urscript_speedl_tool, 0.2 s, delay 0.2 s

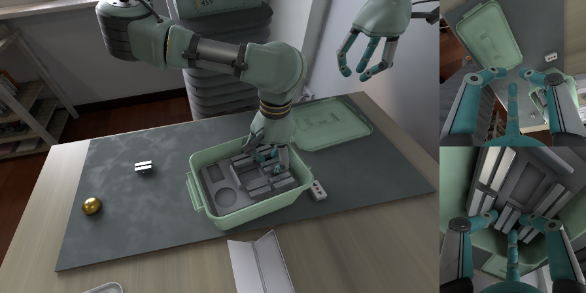R 94 444 325, 3 100 -6, -34 7 94, 35, tips 0 -37 147, 17 10 146, -17 10 146. L 295 293 452, 0 100 0, 35 0 -94, 23, tips 0 20 146, 17 -10 146, -17 -10 146. Base. Camera 554, -5 76 64, 100 7 0

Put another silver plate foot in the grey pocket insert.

speedl(in_tool([0.001, 0.000, -0.028, 0.00, 0.00, 0.00]), a=5) # right
rq_move(192) # right
set_thumb([0.000, 0.000, 0.000]) # right
set_index([0.021, 0.009, -0.006]) # right
set_middle([0.000, 0.000, 0.000]) # right
speedl(in_tool([0.000, 0.000, 0.000, 0.00, 0.00, 0.00]), a=5) # left
rq_move(213) # left
set_thumb([0.000, 0.000, 0.000]) # left
set_index([0.000, 0.000, 0.000]) # left
set_middle([0.000, 0.000, 0.000]) # left
set_base([0.000, 0.000, 0.00])
